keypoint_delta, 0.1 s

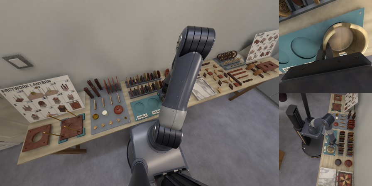R 203 719 400, 0 100 -1, 95 0 32, 7. Base. Head -12 57. Camera 1564, 0 84 54, 100 0 0

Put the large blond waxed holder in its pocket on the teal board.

R502499501506501503493501499 B500500500
